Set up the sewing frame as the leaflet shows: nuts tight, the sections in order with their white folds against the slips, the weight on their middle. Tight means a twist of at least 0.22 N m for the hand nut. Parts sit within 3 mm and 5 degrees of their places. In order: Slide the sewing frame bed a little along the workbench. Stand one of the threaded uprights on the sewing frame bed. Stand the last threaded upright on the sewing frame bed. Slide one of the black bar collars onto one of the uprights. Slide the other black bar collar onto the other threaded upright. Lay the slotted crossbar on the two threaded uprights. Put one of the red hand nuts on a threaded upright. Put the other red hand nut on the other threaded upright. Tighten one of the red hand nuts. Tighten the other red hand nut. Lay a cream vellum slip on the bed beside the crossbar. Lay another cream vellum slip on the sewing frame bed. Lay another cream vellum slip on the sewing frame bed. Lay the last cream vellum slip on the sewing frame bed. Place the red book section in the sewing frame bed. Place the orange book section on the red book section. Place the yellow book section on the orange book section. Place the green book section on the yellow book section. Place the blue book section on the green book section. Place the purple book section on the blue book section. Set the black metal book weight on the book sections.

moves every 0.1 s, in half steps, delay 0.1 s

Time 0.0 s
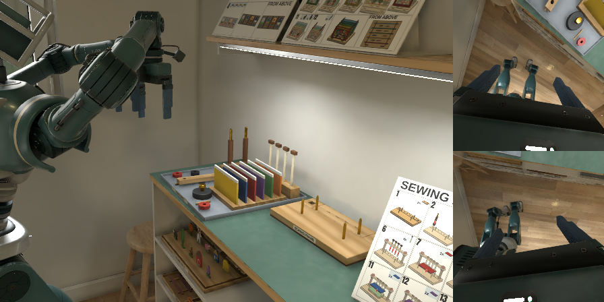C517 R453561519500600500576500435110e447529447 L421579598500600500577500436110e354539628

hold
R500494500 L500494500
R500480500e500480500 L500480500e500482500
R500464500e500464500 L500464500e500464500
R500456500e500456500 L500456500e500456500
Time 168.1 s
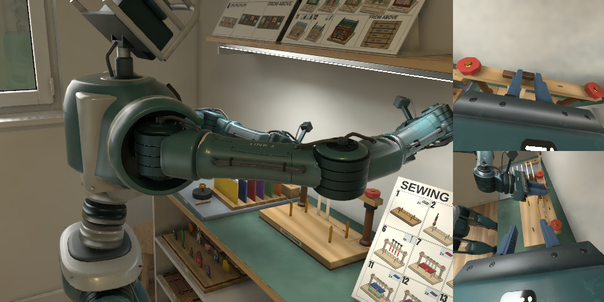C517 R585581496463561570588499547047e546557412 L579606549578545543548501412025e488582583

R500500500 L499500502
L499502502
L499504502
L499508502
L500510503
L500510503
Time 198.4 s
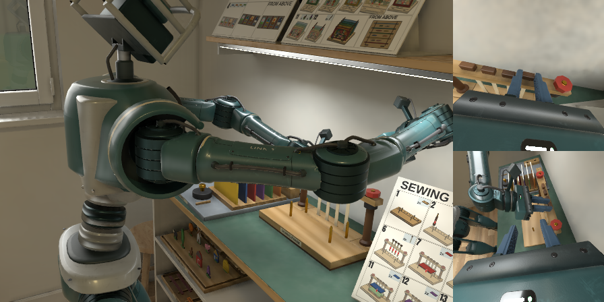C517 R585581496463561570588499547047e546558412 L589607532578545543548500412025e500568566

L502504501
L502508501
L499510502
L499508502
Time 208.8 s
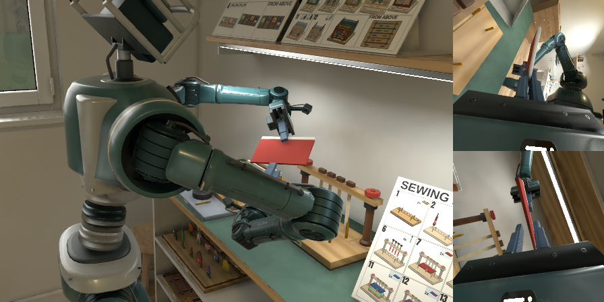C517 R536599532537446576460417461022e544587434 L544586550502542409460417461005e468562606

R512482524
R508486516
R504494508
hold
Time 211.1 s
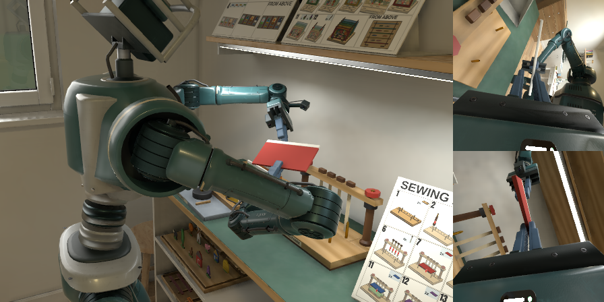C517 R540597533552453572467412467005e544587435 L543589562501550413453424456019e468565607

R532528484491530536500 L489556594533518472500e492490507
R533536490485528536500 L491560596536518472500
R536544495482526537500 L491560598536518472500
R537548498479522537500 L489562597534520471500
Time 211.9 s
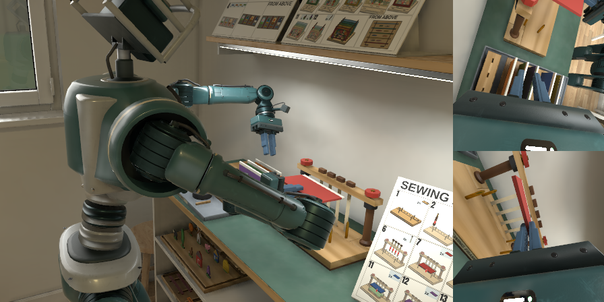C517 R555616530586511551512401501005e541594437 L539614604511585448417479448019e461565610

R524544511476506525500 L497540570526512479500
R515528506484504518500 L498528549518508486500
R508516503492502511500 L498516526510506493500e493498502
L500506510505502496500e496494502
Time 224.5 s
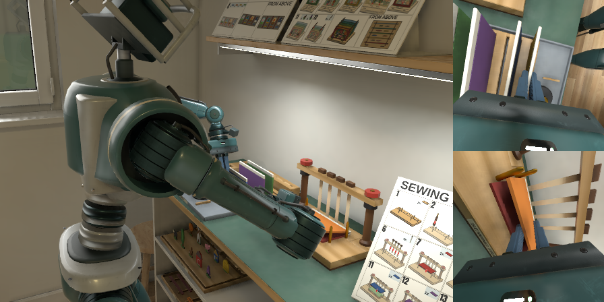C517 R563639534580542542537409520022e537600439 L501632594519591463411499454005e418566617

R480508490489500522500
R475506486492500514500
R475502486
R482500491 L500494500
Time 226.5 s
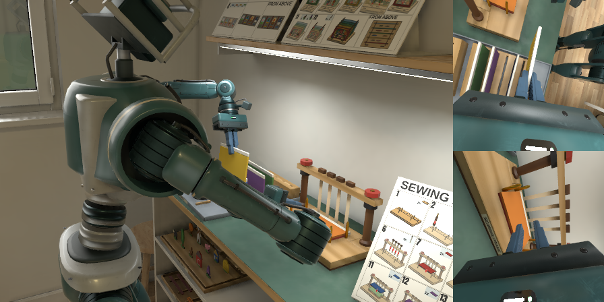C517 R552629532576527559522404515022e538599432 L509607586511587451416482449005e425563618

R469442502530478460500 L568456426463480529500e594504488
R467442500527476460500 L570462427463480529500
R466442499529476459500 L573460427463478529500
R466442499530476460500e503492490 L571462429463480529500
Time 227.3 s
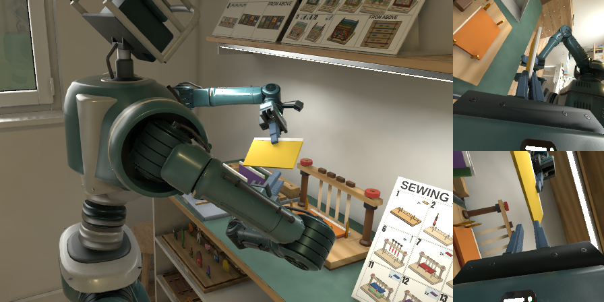C517 R538604531546457578467410470022e538597425 L540589555501550413453424456005e463567609

R484478498512490484500 L528486473487492510500
R493488500506496492500 L513494490494496505500
hold
hold
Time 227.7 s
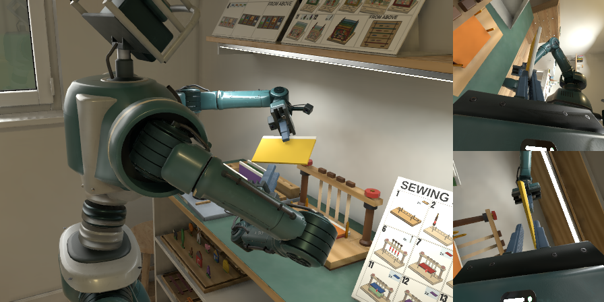C517 R535600531536447576460417461022e539596426 L545586550502542409461417461005e469568605

hold
R504496508
R509488514
R513482522
R517478528499502502500
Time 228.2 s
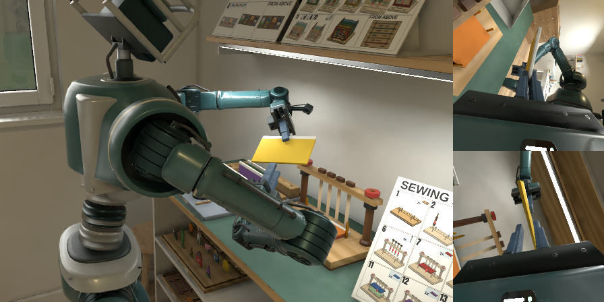C517 R536599532536447576460417461022e540595427 L545586550502542409461417461005e469569605

R515480524
R511486516
R506492509
hold
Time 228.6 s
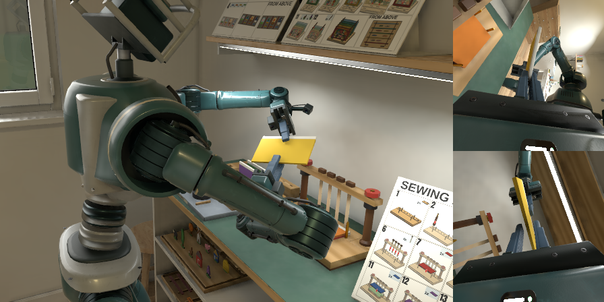C517 R539595537537447576461417462022e541594430 L545586550502542409461417461005e469569605

hold
R498502499500500500478
hold
R500500500
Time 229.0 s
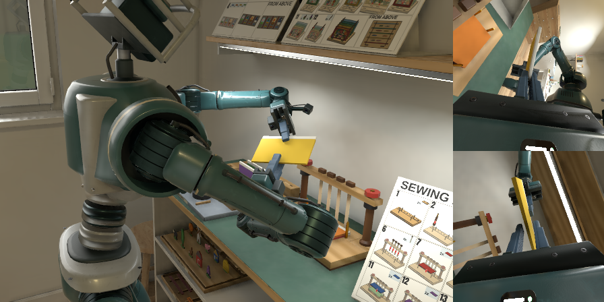C517 R539595538537447576461417462017e541594430 L545586550502542409461417461005e469569605

hold
hold
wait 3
L500502500500500500514
hold
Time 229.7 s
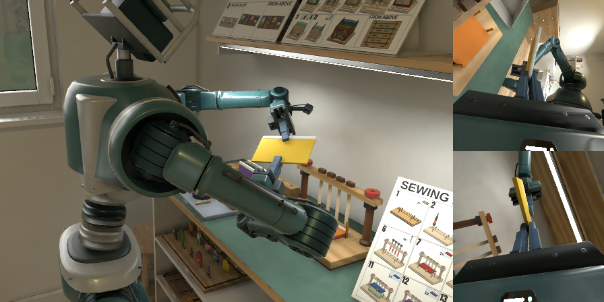C517 R539595538537447576461416462005e541594430 L545586550502541409461417461005e469569605

hold
hold
R499502494 L500498507
R498508486500504503500 L500496517501500498500
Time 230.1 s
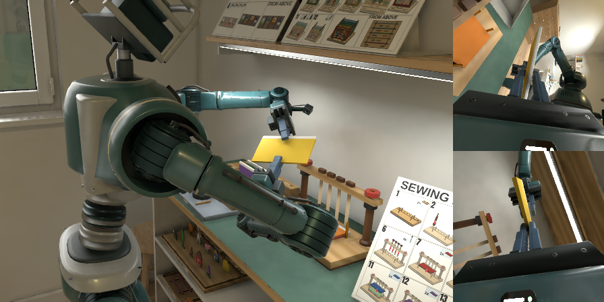C517 R539595538538447576461416462005e541594430 L545586550502541409461417461019e469569605

R502512481499510512500 L495502539508504493500
R510510477499520522500e490516493 L489516562518508486500e490484510
R518512476498528529500 L483534580524512481500e486482512
R524518478495530534500 L479548592531516476500
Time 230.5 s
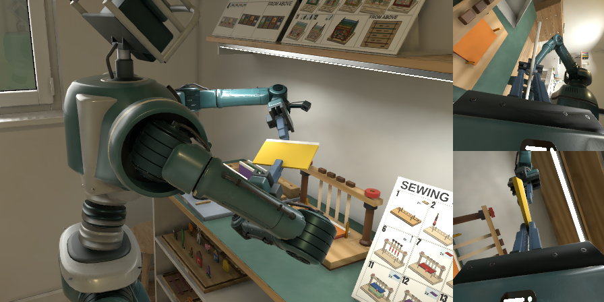C517 R540597534548452573465413465005e539596428 L544587558501547412455421457019e468567606

R528526483491530536500 L477558593533518472500
R531536488487528538500 L477560593534518471500
R535544494482524537500e490514513 L477560590537520471500
R536550499478522536500e495506516 L477558590537520471500
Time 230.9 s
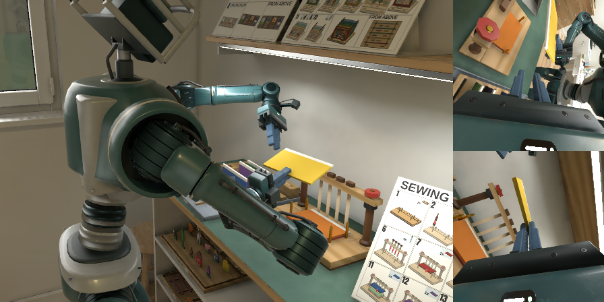C517 R546603530574474562484404478005e536602429 L539599578503567425435444448019e463566609

R536556502475518536500e497504518 L477558593536518472500
R534558505472514537500e501500518 L479560594536518472500
R532556507470512533500 L481558588534518471500
R531554508472510531500 L481552581532518474500
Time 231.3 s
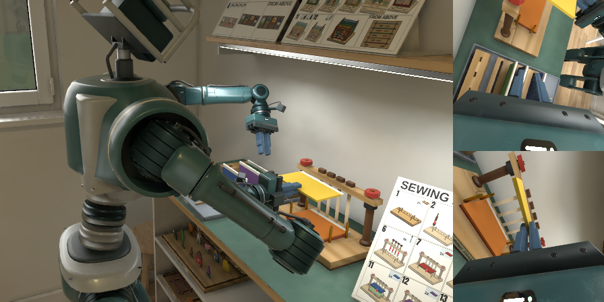C517 R554615531585507553509400498005e535603432 L533612599510583446419475447019e455566613

R524546508475506526500 L485540566526514479500
R515530506484502518500 L493526542518508486500
R508514503492502511500 L496516522510504493500
R503504500
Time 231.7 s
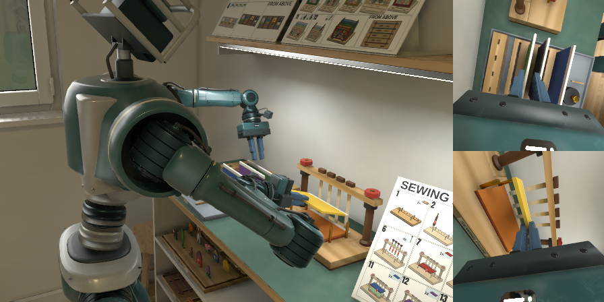C517 R559624532583532545528405515005e536602436 L530621613518590461411498454019e447568615

L499500502501500498500
R500500500
hold
R502504501 L501504498e504492501
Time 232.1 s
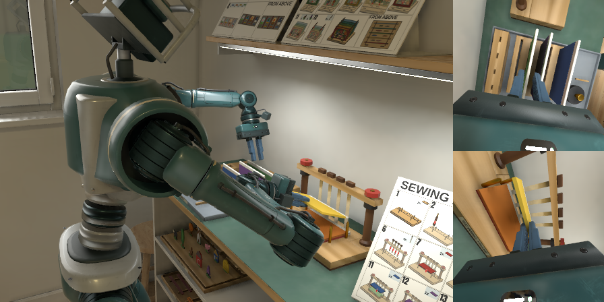C517 R559625532583534544530406516005e536602437 L530622614520591463411500454019e446568615

R505512504 L502514494e503498500
R508522506500500497500 L506526489
R512532507 L508540483
R511536508 L508540483
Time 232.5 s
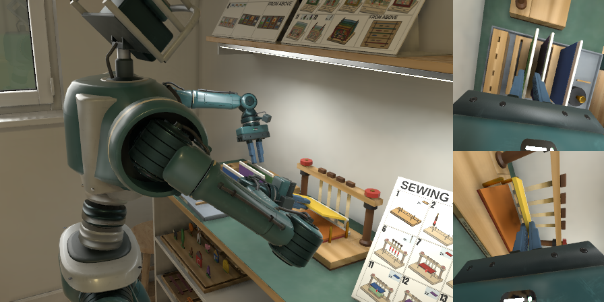C517 R560628533583534544530406516005e535603437 L530625613520591463411500454019e447568615

R510532507501500498500 L505530486
R506522505 L503516492500498500481
R506516502
R504514501498500503517 L500502500
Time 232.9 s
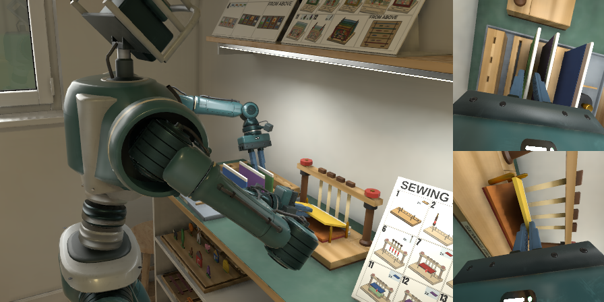C517 R563634535584533544528405516005e534605438 L532631610520591463411500454016e448571614

R500510500496500509500e506492502 L500500500
R498510499492500517500
R498512499488500523500
R492512494485500526500
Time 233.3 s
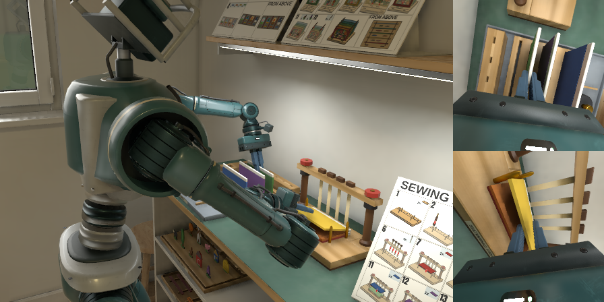C517 R563637535581540543535408519022e534604439 L532632610520591463412500453005e448571614

R480510490488500523500
R475506486492500514500
R477502488
R483500490 L500494500
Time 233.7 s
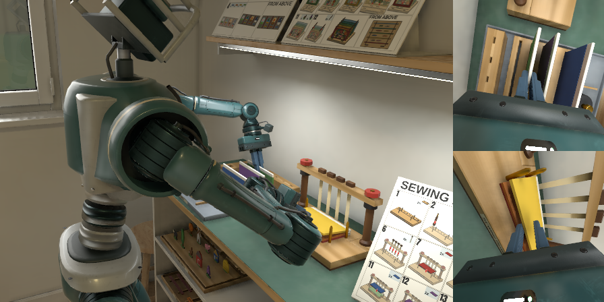C517 R559639533574555538549417527022e535603438 L532632610520591463411500453005e448571614

L500484500
L500472500
L500464500
L500464500
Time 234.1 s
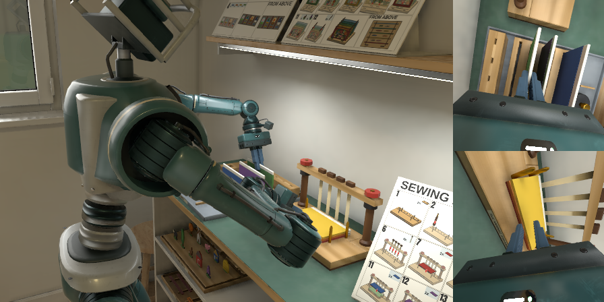C517 R557639531574556538549417527022e535603438 L532628610520591463412500453005e448570614

L502468501
L500478500
L500490500
hold
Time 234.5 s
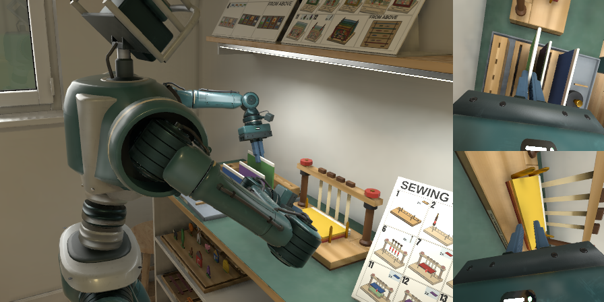C517 R557639531574556538549417527022e535603438 L532622610520591463412500453005e447568615

hold
hold
R497494500504498495500 L500488500
R492484501508494489500 L500472500
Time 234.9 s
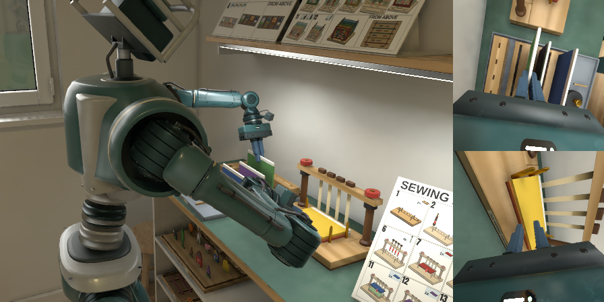C517 R557639532574555538548417527022e535603438 L532621610520591463412500453005e447568615

R484470501516486479500 L500448497499500502500e503476502
R482456501523482470500 L502430491498500503500e504470501
R476448502528478463500 L504416478492496507500e514472498
R472444501527478460500 L507414460484492511500e524472495
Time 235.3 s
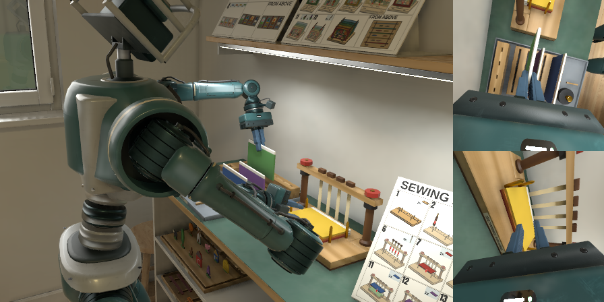C517 R554631532577535553530406519022e535604433 L532609609519590462412498453005e448564615

R470444503527478460500e500498470 L509424439476488519500
R469446502529476462500e500496473 L513440420471486526500
R469444502530476460500e499496474 L518458406466482529500
R468444499529476459500e498496479 L519472402463480529500
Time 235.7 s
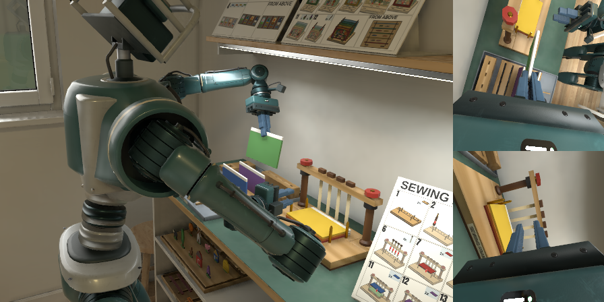C517 R547619532571499570499400500022e534603426 L535594594510584446419475447005e455559613

R466444499529476459500e501494486 L519482402462480531500
R467444498527478460500e506490492 L519484402462482531500
R465446496528478463500e508488499 L520486400462482531500
R468452496525480466500 L521486403463480529500
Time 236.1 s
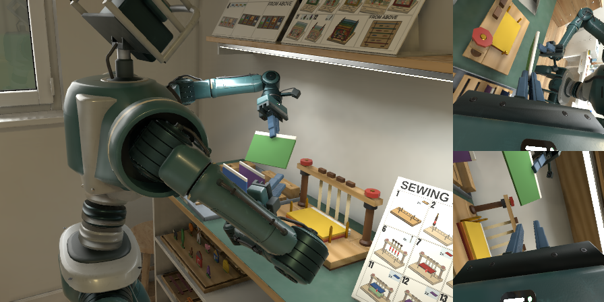C517 R540607532553465577472407476022e535602422 L539590572501566425436443448005e463561609

R475464496519484474500 L519486409464482528500
R485478496512490484500 L517486420469484524500
R493488500507496490500 L513490442477488518500
L508494463484492511500
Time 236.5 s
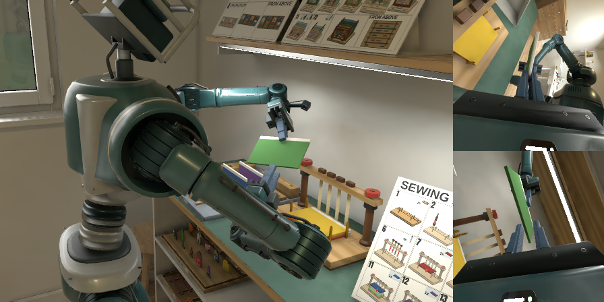C517 R535600531538447576461416461022e536600423 L544587553501546411456420459005e468567606

L504496485492496507500
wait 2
L500500500
hold
R501496506
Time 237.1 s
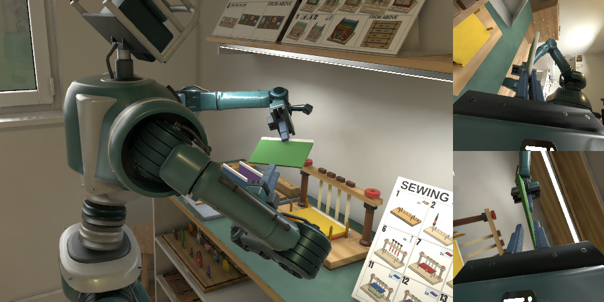C517 R535600531537446576460417461022e536600423 L544586550501541409461416461005e469569605

R503492512500502503500
R507486520500504503500
R508484526503506502500
R508486523503506502500
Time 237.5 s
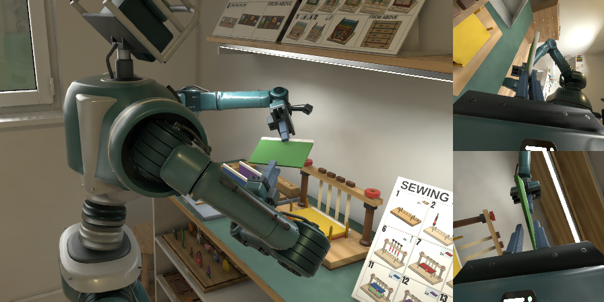C517 R536598534540446575460417461022e536601425 L544586550501541409461417461005e469569605

R505490516
R501494508
R500498503
hold
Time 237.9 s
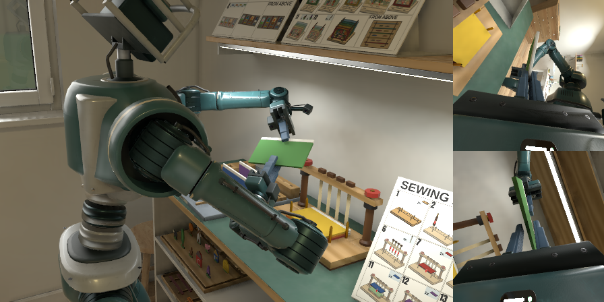C517 R537596537542446573461417461022e536602429 L544586550501542409461417461005e469569605

R500500500500500500478
hold
hold
hold
hold
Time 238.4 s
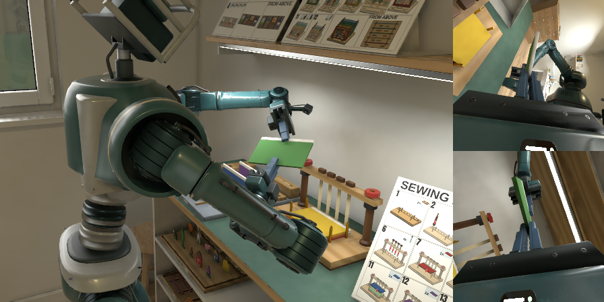C517 R537596537542446573461417461006e536602429 L544586550501542409461417461005e469569605

hold
hold
hold
L500500500500500500514
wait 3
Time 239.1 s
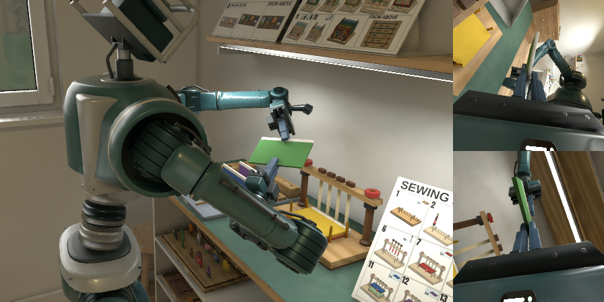C517 R537596537542446573461417461005e536602429 L544586550501542409461417461015e469569605

L501498506
L500492517501500498500e498490503
R499504494499502502500 L493494540504502495500e491484508
R497514488498504503500 L479502564510506490500
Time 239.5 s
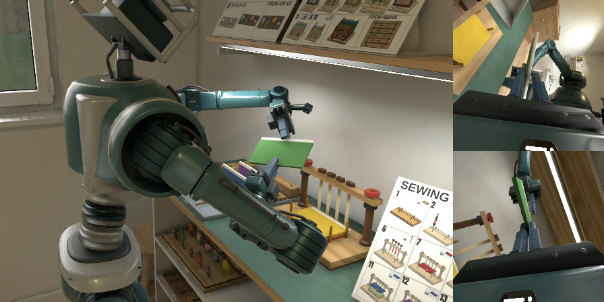C517 R537596537542446573461417461005e536601429 L545585552501542409460417461019e469568605

R505526484492508511500 L465518579520510483500
R521540486484516525500 L453540582528514476500
R533548490479522534500e490510490 L444556578533518472500
R540548493477524538500 L440564573537520471500
